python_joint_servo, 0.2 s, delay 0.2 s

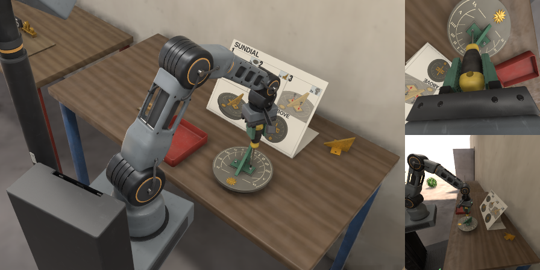R joints 21 24 105 0 52 107, 475 -163 1064, 0 0 -100, -78 63 0, 31. Torso joints 595. Base. Camera -531 -476 1982, 66 33 -67, 47 -88 3
arm.servo_j([0.374, 0.412, 1.826, -0.001, 0.902, 1.874])
arm.gripper.move(0.031)
torso.move(0.595)
base.move(0.000, 0.000, 0.000)

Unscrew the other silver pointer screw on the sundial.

arm.servo_j([0.374, 0.430, 1.827, 0.001, 0.884, 1.392])
arm.gripper.move(0.001)
